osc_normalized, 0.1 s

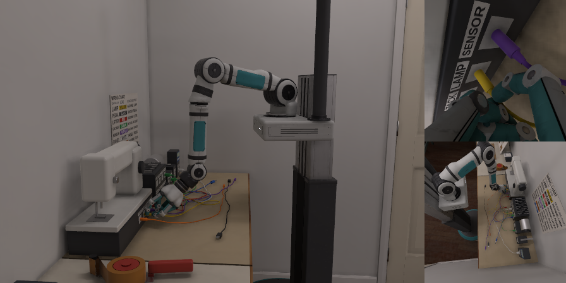R 606 216 37, 71 19 -68, -65 55 -53, 23, tips 0 25 113, 8 -3 131, -16 -18 80, -8 5 132, -27 -8 147. Base. Camera 384 1657 561, -1 -99 -15, -100 1 0

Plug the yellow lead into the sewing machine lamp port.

[-0.001, 0.003, -0.001, 0.000, 0.000, 0.000, 0.67, 0.000, 0.000, 0.000, 0.008, -0.001, 0.011, 0.002, 0.003, -0.008, 0.000, 0.011, 0.009, 0.000, 0.000, 0.000, 0.000, 0.000, 0.000]
